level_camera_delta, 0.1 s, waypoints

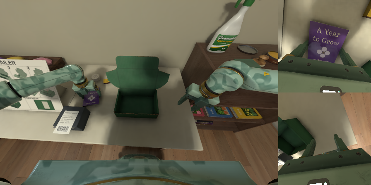R 232 406 212, -21 98 2, 90 20 -38, 60. L -319 519 346, 0 100 0, 98 0 18, 99. Base. Head 0 54. Camera 1315, 0 81 58, 100 0 0

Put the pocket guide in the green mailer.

R499500499501500499500 L500471500500500500490 B500499500 E501500
